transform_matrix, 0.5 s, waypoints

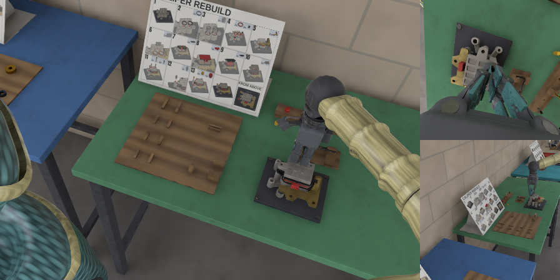R 698 -327 110, 0 0 -100, 99 15 0, 8. Base. Camera -6 -359 971, 57 24 -78, 46 -88 7
matrix: -0.146 0.989 0.000 0.698 0.989 0.146 -0.004 -0.327 -0.004 -0.001 -1.000 0.110; gripper: 0.008
base: 0.000 0.000 0.000

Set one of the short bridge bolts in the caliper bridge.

matrix: -0.146 0.989 0.000 0.698 0.989 0.146 -0.005 -0.327 -0.005 -0.001 -1.000 0.106; gripper: 0.000
